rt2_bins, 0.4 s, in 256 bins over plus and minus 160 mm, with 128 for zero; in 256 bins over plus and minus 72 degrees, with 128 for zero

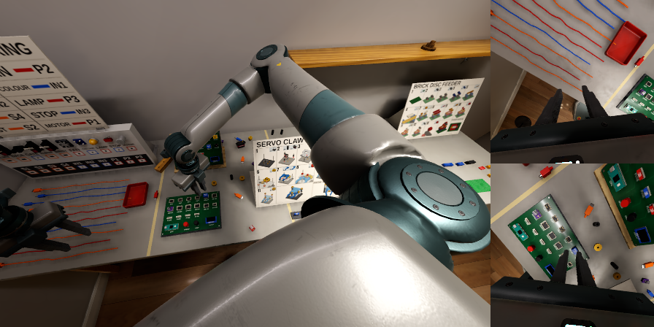R 467 -52 90, 0 1 -100, 42 -91 -1, 19. L 504 355 127, 0 0 -100, 27 -96 0, 50. Base. Head -33 54. Camera 117 -38 695, 49 -32 -81, -55 -84 0

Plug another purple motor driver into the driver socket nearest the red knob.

0 151 44 130 124 133 75 199 128 128 128 128 128 128 156 128 128 128 128 128
